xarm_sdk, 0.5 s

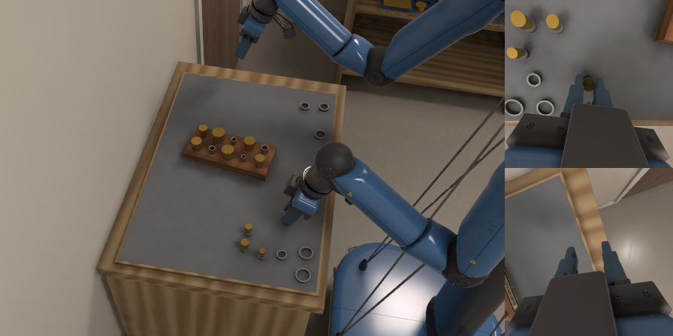R 611 -358 114, 34 -5 -94, -16 -99 0, 40. L 425 105 45, 30 -4 -95, -16 -99 0, 19. Base. Camera 435 811 1070, 7 -62 -78, -99 -16 4
right.set_servo_cartesian([610.5, -358.2, 113.7, -179.8, -19.8, -9.1])
right.set_gripper_position(360)
left.set_servo_cartesian([425.0, 104.6, 45.2, -179.8, -17.8, -9.1])
left.set_gripper_position(170)
base.move(0.0, 0.0, 0.0)

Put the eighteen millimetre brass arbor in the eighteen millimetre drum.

right.set_servo_cartesian([610.6, -358.3, 113.7, -179.7, -19.8, -9.1])
left.set_servo_cartesian([434.6, 83.5, 97.3, -179.5, -19.3, -9.3])
left.set_gripper_position(80)
base.move(-0.1, 0.2, 0.0)
